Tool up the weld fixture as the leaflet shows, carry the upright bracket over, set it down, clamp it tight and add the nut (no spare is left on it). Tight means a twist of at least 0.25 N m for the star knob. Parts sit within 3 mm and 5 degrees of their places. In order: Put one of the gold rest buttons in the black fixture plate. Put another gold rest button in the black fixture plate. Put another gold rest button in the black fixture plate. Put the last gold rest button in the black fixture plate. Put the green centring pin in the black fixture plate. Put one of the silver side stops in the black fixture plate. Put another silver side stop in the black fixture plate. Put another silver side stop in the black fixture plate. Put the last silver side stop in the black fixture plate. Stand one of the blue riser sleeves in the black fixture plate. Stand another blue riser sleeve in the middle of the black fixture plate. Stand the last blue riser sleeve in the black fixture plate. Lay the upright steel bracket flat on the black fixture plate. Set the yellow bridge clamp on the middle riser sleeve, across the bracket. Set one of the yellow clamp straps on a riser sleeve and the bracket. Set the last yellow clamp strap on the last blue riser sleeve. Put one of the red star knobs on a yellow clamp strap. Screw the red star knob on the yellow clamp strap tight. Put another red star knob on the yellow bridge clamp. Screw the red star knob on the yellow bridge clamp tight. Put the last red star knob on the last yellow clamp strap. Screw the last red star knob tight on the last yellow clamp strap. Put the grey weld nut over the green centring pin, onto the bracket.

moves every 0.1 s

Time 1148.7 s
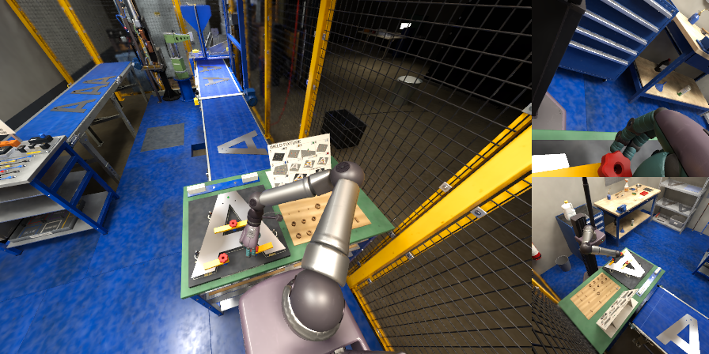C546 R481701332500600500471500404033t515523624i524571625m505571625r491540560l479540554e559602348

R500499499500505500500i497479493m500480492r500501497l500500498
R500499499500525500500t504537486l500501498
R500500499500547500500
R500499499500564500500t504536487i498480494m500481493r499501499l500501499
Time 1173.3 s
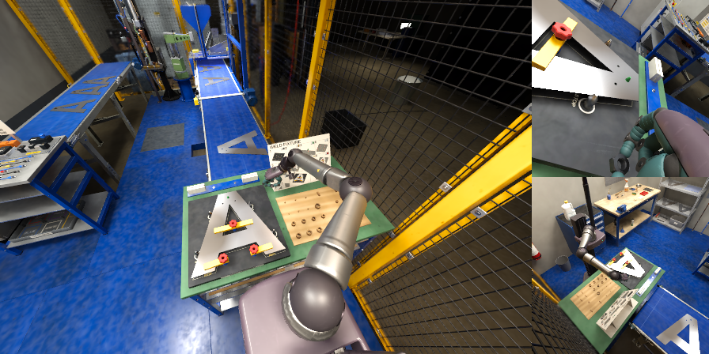C546 R499691415500600500400500500008t518531606i518563607m506545563r490543556l478541551e569616344

R427497493500513501500
R427498493501513501500
R427499493501513500500
R426499493501513500500
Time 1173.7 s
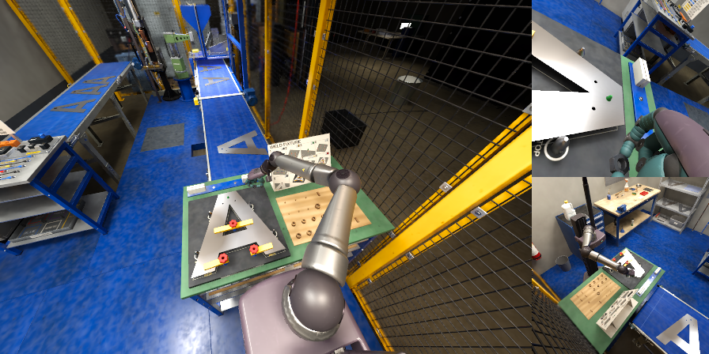C546 R476691413500600500401500514008t518531606i518563607m506545563r490543556l478541551e560611349

R426499493500513501500
R426500493500513501500
R427502493500513501500
R434512494501512500500
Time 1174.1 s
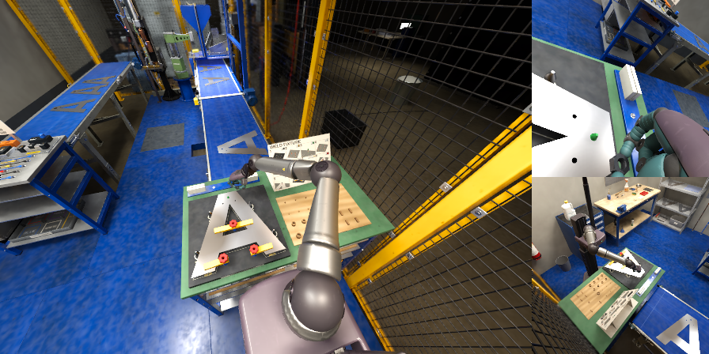C546 R455691412500600499404500527008t518531606i518563607m506545563r490543556l478541551e544606354

R445525495501510500500
R462535496501507500500
R478538497
R491531498
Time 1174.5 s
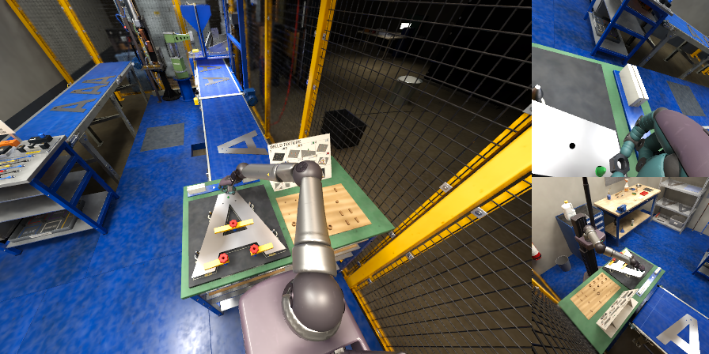C546 R440702411500600500407500536008t518531606i518563607m506545563r490543556l478541551e530608357

R498519499
R500508499
R501502499
hold
hold
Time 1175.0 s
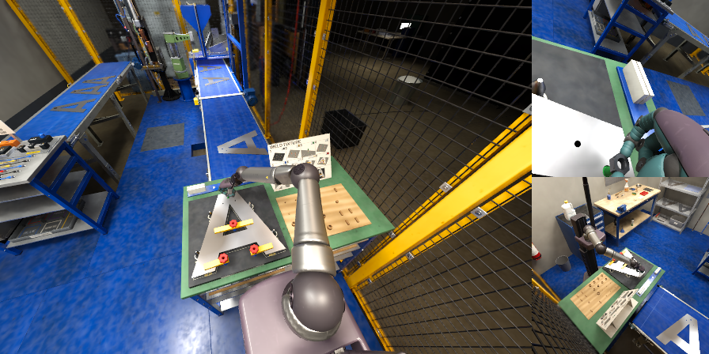C546 R439706410500600500407500536008t518531606i518563607m506545563r490543556l478541551e528612357

R501499499500501500500
R501500499
R502504500
R502509501t499504498i501493497
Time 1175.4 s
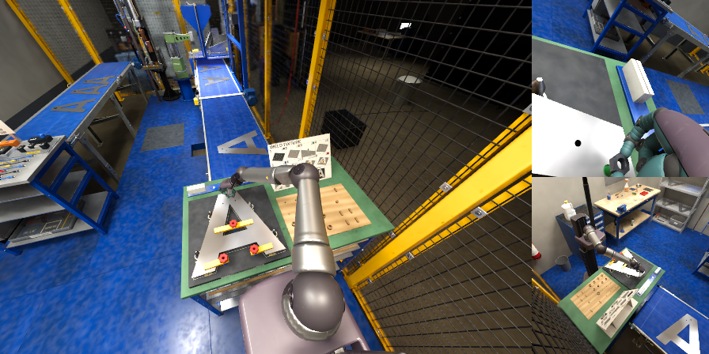C546 R439707411500600500407500537008t518531606i518563607m506545563r490543556l478541551e528612357

R502512501
R501513500
R501512499
R501511499
